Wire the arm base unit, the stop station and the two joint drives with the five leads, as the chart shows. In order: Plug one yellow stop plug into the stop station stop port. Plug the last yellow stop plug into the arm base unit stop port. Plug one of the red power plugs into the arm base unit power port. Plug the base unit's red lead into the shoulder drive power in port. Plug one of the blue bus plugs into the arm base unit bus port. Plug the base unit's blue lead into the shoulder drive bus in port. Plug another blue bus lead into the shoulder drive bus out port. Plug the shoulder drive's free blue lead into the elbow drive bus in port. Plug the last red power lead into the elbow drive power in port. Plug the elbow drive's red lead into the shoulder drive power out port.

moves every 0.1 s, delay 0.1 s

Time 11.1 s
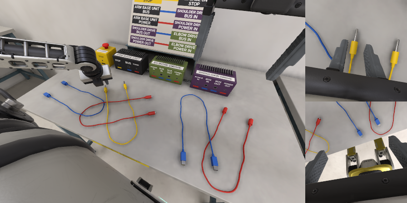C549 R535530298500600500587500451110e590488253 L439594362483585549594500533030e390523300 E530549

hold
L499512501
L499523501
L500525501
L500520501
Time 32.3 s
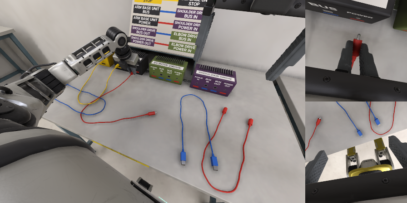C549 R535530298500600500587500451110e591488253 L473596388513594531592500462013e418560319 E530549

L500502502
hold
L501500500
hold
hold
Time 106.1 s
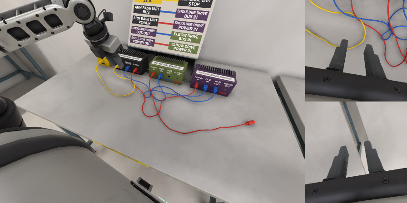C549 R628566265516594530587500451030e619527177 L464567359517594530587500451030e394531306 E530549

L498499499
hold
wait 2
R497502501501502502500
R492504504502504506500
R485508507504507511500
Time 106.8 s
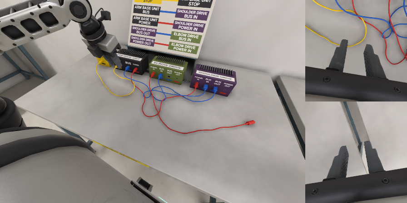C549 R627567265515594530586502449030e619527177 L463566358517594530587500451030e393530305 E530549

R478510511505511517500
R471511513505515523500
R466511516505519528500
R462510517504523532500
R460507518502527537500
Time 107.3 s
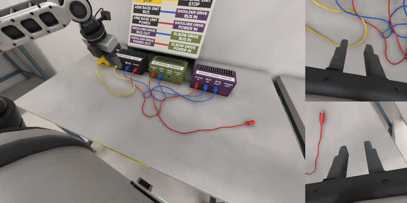C549 R613572272487592538562537431030e620528179 L463566358517594530587500451030e393530305 E530549

R460503520499531542500
R462500522496535545500
R466497523492537547500
R473494523489538549500
R482493524486538550500
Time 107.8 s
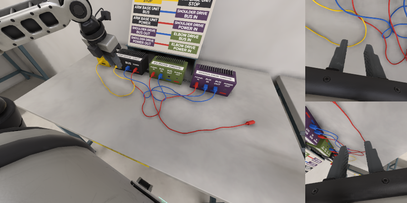C549 R593573283449569552473545415030e621529182 L463566358517594530587500451030e393530305 E530549

R490495524483538549500
R497498523481537548500
R504501520481535546500
R509504518482532543500
R512507515483529539500
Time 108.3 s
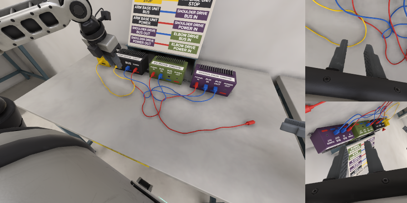C549 R591572295444540573417467455030e621532184 L463566358517594530587500451030e393530305 E530549

R512510512484525534500
R512511509487521528500
R511510506490517522500
R508507504492512516500
R505505502495507509500
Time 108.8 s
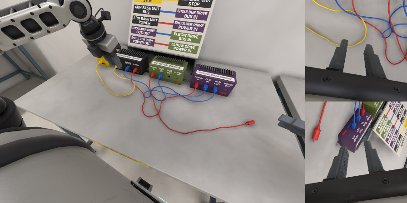C549 R597577300457533584439420500030e622534186 L463566358517594530587500451030e393530305 E530549

hold
hold
R500500500500500500500
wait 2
R500499501500501501500
R501497504499503504500
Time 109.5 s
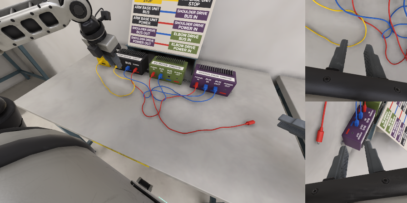C549 R598578300458533585444417505030e622534186 L463566358517594530587500451030e393530305 E530549

R503495508498506508500
R506493513497510513500
R508491517496514518500
R511490520494517523500
R513490522493520528500
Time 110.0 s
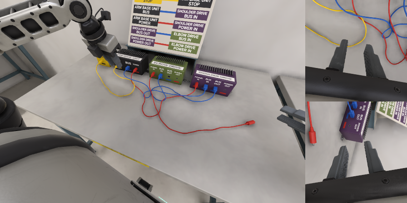C549 R601574308468529590472406520030e623534190 L463566358517594530587500451030e393530305 E530549

R514491523492523533500
R515494524491525537500
R515497523489526540500
R514501520488528543500
R511506517487530545500
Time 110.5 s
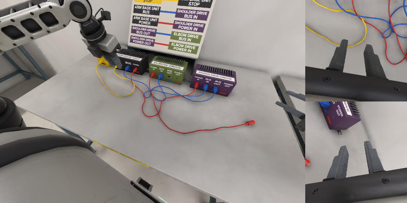C549 R608571319488531594541415533030e624534197 L463566358517594530587500451030e393530305 E530549

R507512513485531547500
R503516509484532547500e501495524
R500521506483534543500e500494527
R499526504482536537500e498497533
R499529503481537531500e497498535
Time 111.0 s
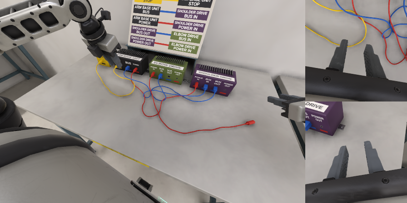C549 R611579324508557582599484502030e625532210 L463566358517594530587500451030e393530305 E530549

R498529500481537526500e494498539
R495525496482537521500e492499538
R491520492483536517500e490500537
R489518488484535513500e489501534
R487513487485533510500e488499532
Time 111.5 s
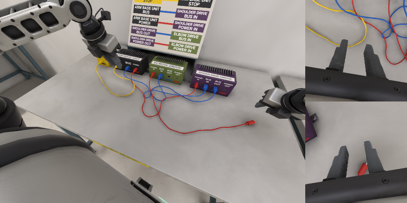C549 R608593323523585547578513438030e621532229 L463566358517594530587500451030e393530305 E530549

R487508486487530507500e488497529
R487504487489526504500
R489501489492522501500
R492498492494518500500
R495498494496513499500
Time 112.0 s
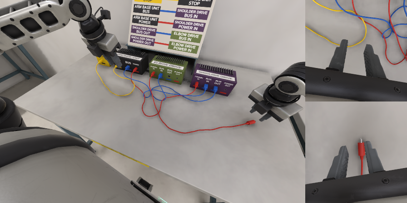C549 R601595315531594514535502406030e614530244 L463566358517594530587500451030e393530305 E530549

R497498496498509499500
R498498498500506499500
hold
R500500500
hold
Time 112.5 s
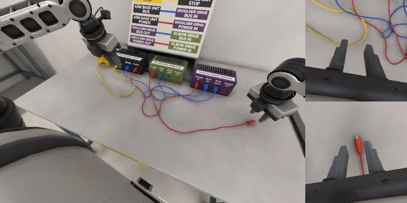C549 R600594315533594509526500403030e613530246 L463566358517594530587500451030e393530305 E530549

hold
R500512500
R500524499
R500526499e498509502
R500520500
R500513500500500500500
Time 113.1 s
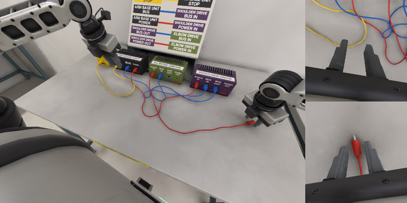C549 R600604314533594509526500404030e613535246 L463567358517594530587500451030e393530305 E530549

R500509499
hold
hold
R500501500500500500470
hold
hold
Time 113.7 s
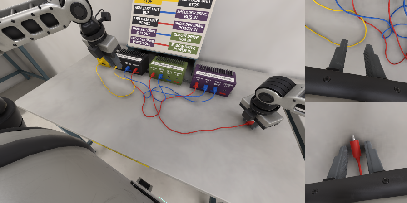C549 R600607314533594509526500403022e612536247 L463567358517594530587500451030e393530305 E530549

hold
R500495503500499500500
R498485505500496500500
R495476509500491500500
R492473511500486500500 L500500500
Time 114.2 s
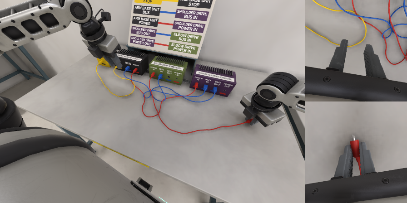C549 R599603315533594510530500405013e612535247 L463567358517594530587500451030e393530305 E530549

R489475514500482500500
R486478518500481500500
R483483520500480500500e493490510 Le500501500
R481489522500480500500e492493511
R479494523500481500500e490497513
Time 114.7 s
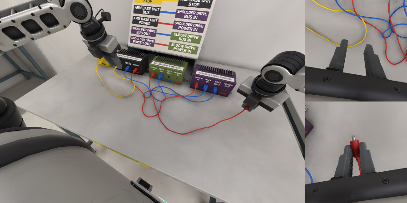C549 R592591324528594520560500420013e611529249 L463567358517594530587500451030e393530305 E530549

R479498524500481500500e489501514
R480502525500480500500e488503514
R482507526501480500500e488505514
R486509524501482500500
R492511521500484500500
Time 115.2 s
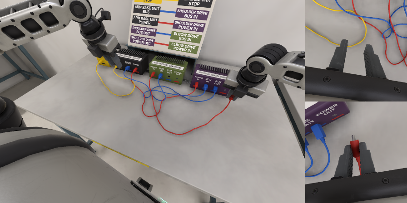C549 R582591337519594529584500446013e605529257 L463566358517594530587500451030e393530305 E530549

R497512517500487500500
R500511514500490500500
R501509510501494500500
R502507506
R502504503
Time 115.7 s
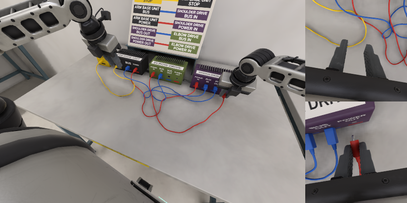C549 R581597345513594532593500463013e600533261 L463566358517594530587500451030e393530305 E530549

hold
hold
hold
R504500504499500501500
R508501508
R508501509
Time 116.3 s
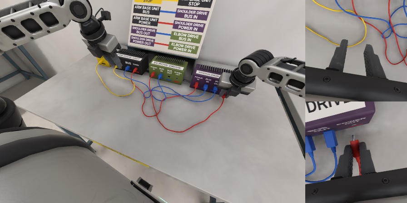C549 R582598346513594532593500463013e599534262 L463566358517594530587500451030e393530305 E530549

R505500507
R503499508
R503500509
R504500512
R505500513
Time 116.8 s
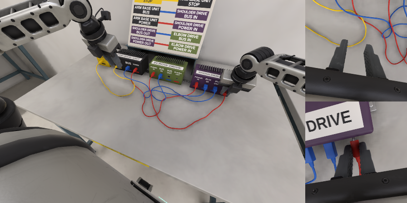C549 R584598350512595530593500463013e596535265 L463566358517594530587500451030e393530305 E530549

R505501512
R503500508
R502500505
R500500501
R500500500
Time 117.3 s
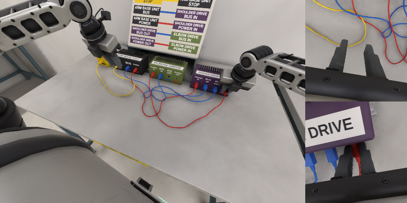C549 R585598351512595530593500463013e595536266 L463566358517594530587500451030e393530305 E530549

R499500499
hold
hold
hold
R499500499500500500517
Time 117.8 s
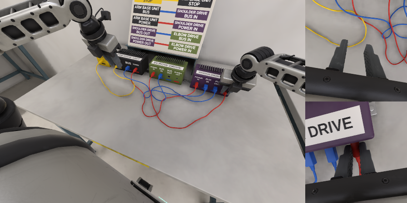C549 R585598351512594532593500463013e596536264 L463566358517594530587500451030e393530305 E530549

hold
hold
hold
R499494498
R497484494e506489496
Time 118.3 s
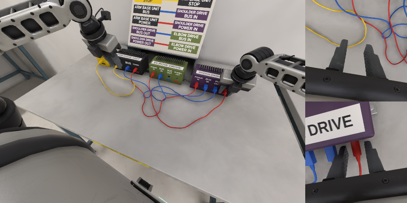C549 R584597350512594531593500463030e597535264 L463566358517594530587500451030e393530305 E530549

R495473489e510482493
R494465482e514478489 Le500500500
R491461478e515479486
R490462475e514478485
R489464473
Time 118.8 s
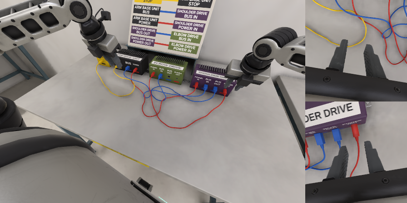C549 R581581342512594532593500463030e602527259 L463566358517594530587500451030e393530305 E530549

R489465472
R489467473499500500540
R490471475499500500540
R491477480499500500540
R494483485500500500511
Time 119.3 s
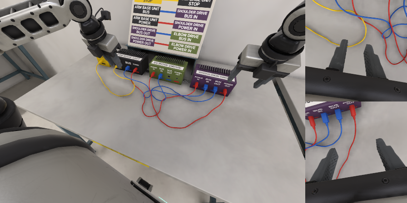C549 R576564328513594532593500463079e608517251 L463566358517594530587500451030e393530305 E530549

R496490491
hold
hold
R500500500
hold
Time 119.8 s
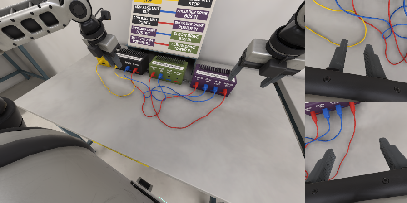C549 R574560325513594532593500463080e609515249 L463566358517594530587500451030e393530305 E530549

hold
hold
hold
hold
hold
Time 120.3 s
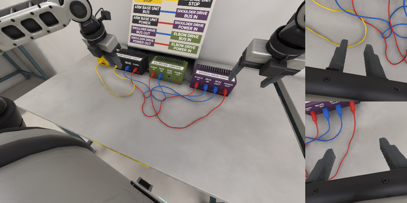C549 R574560325513594532593500463080e609515249 L463566358517594530587500451030e393530305 E530549

hold
hold
hold
hold
hold
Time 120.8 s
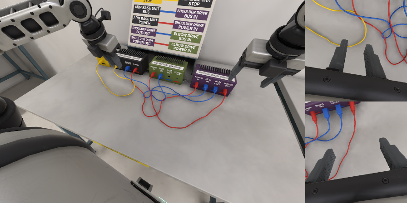C549 R574560325513594532593500463080e609515249 L463566358517594530587500451030e393530305 E530549

done
